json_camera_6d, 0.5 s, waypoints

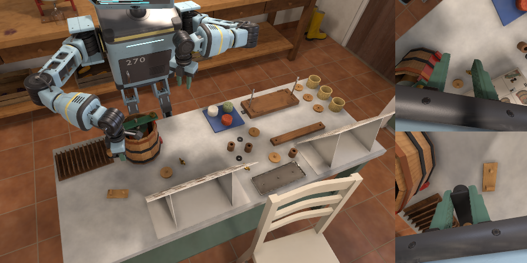R -303 95 1089, -2 64 77, 20 76 -62, 24. L -60 -209 1190, -3 63 78, 90 35 -25, 33. Base. Camera 1094, 3 -63 -78
{"right": {"position": [-0.303, 0.095, 1.089], "rotation": [0.979, -0.140, 0.146, 0.201, 0.759, -0.619], "gripper": 0.024}, "left": {"position": [-0.060, -0.209, 1.190], "rotation": [0.425, -0.695, 0.580, 0.905, 0.345, -0.249], "gripper": 0.033}, "base": [0.000, 0.000, 0.000]}

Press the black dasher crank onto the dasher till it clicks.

{"right": {"position": [-0.282, -0.033, 1.105], "rotation": [0.923, -0.286, 0.259, 0.385, 0.724, -0.573], "gripper": 0.000}, "left": {"position": [-0.060, -0.210, 1.190], "rotation": [0.425, -0.695, 0.580, 0.905, 0.345, -0.250], "gripper": 0.034}, "base": [0.000, 0.000, 0.000]}
